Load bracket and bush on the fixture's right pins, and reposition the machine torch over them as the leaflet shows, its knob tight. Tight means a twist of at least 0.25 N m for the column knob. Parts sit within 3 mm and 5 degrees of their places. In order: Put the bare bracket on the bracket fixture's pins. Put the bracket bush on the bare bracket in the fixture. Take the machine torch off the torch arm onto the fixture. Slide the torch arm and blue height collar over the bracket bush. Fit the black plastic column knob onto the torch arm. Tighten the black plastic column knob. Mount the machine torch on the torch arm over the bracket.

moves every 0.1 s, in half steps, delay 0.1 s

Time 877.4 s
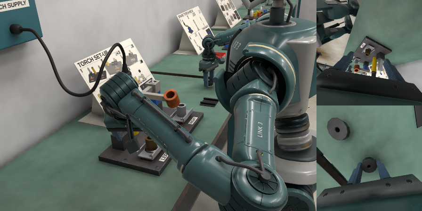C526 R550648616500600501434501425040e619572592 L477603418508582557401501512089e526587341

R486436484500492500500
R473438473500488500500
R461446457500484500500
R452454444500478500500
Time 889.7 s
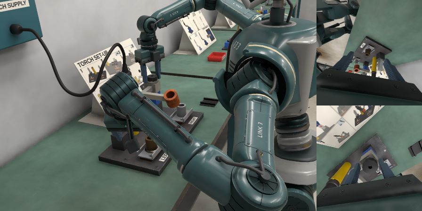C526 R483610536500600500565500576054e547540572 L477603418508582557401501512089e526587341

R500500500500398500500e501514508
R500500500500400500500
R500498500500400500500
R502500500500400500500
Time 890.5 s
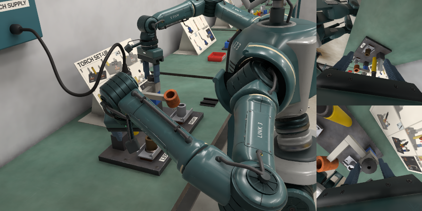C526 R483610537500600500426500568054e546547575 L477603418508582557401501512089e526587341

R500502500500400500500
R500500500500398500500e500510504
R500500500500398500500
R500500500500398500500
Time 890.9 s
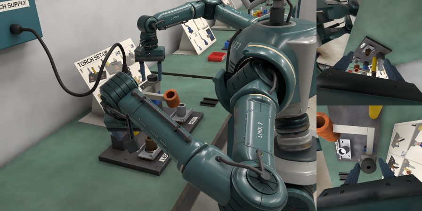C526 R482610538500600500400500507054e546549576 L477603418508582557401501512089e526587341

R500500500500400500500
R500500500500400500500e498508502
R500500500500398500500
R500500500502398500500
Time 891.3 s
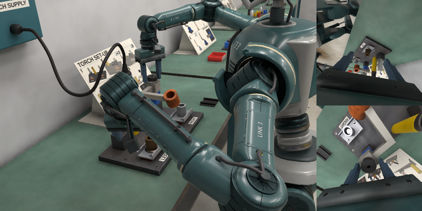C526 R482610537500600500430500429054e546553577 L477603418508582557401501512089e526587341

R500500500502400500500
R500500500500398498500
R500500500500402498500e498506500
R500500500500420500500
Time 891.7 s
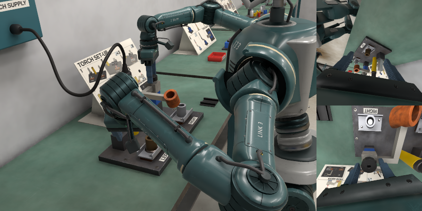C526 R482610537500600501498501400054e545555577 L477603418508582557401501512089e526587341

R500500500500442500500
R500500500500468500500
hold
hold
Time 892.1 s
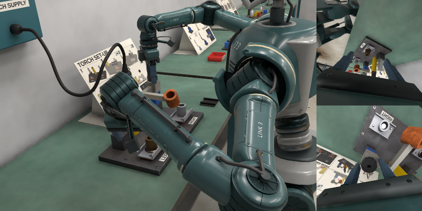C526 R482610536500600500526500403054e545556578 L477603418508582557401501512089e526587341

hold
R500500500500500500495
hold
hold
R500500500500502500495
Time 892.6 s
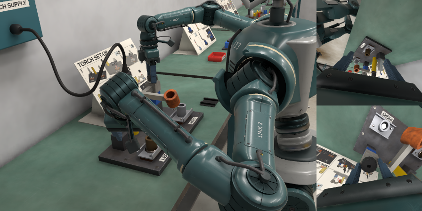C526 R482610536500600500525500403049e545556578 L477603418508582557401501512089e526587341

hold
R500500500500500500495
hold
R500500500500500500495
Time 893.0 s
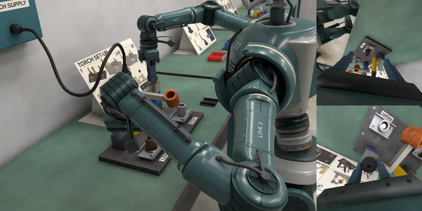C526 R482610536500600500525500403040e545556578 L477603418508582557401501512089e526587341

hold
hold
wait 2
R500500500500520500500
R500500500500542500500
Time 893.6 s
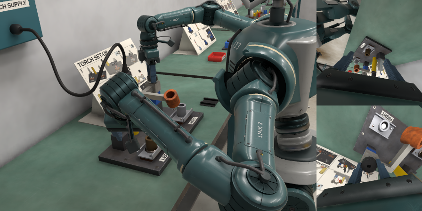C526 R482610536500600500519500402040e545556578 L477603418508582557401501512089e526587341

R500500500500566500500
R500500500500586500500e504486498
R500500500500594500500
R500498500500594500500
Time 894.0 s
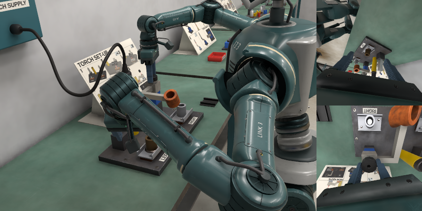C526 R482610537500600501461501408040e546554577 L477603418508582557401501512089e526587341

R500498498500594500500
R500498498500594500500
R500500498500596500500e500486496
R498500498500596500500
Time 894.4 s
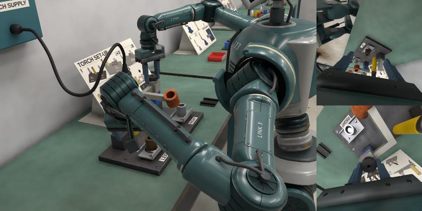C526 R482610538500600500414501448040e546553577 L477603418508582557401501512089e526587341

R498500498500596500500
R498500498500594500500
R496500498500596500500e501484494
R496500498500596502500
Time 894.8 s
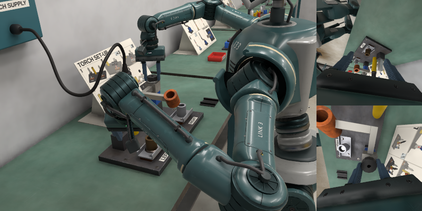C526 R483610538501600500404501527040e546549576 L477603418508582557401501512089e526587341

R497500496500596502500
R495500495500594500500
R494500497500594502500
R494500497500594502500e501482492
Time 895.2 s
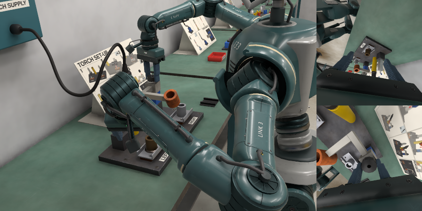C526 R484610538501600500445501583040e547547575 L477603418508582557401501512089e526587341

R494500497500596502500
R494500497500596502500
R494500497500596502500
R494500497502594502500e499480490
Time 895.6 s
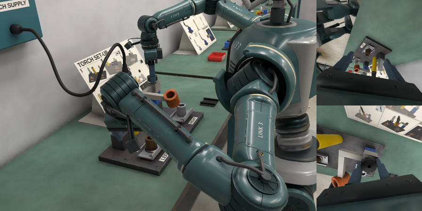C526 R484610537501600499505501600040e547544574 L477603418507582557401501512089e526587341

R494500499502594502500
R494500499500594502500
R494500501500594502500
R494500501502596502500e500478486
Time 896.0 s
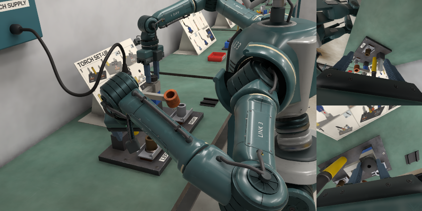C526 R484610536500600499569500572040e547540573 L477603418508582557401501512089e526587341

R494500501502596500500
R496500502500596500500
R496500502500596502500
R496500502502596500500e500474480
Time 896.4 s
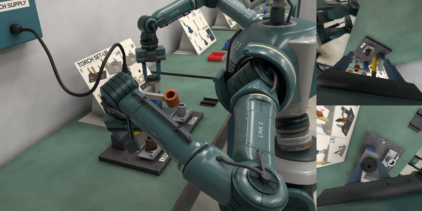C526 R483610536500600500600500499040e547535569 L477603418508582557401501512089e526587341

R498500502500596500500
R498500502500592500500
R498500502502574500500
R498500502502552500500
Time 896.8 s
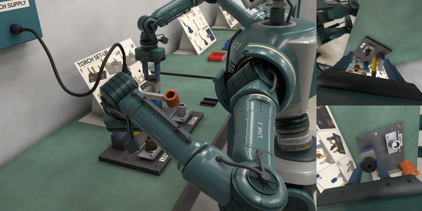C526 R482610536500600500582500443040e547532566 L477603418508582557401501512089e526587341

R498500502500530500500
hold
hold
R500500500500500500514
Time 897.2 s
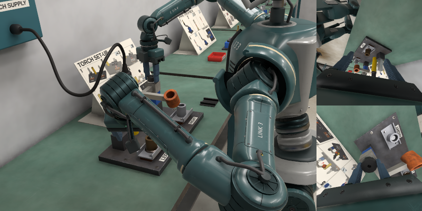C526 R482610536500600500570500428040e547530565 L477603418508582557401501512089e526587341

hold
hold
hold
hold
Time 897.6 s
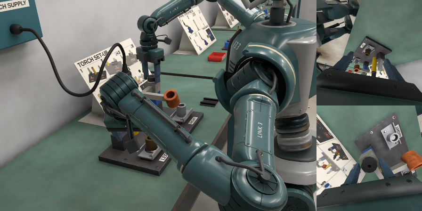C526 R482610536500600500570500428054e547530565 L477603418508582557401501512089e526587341

hold
R500500500500478500500
R500500500500452500500
R500500502500428500500
R500500502500410500500
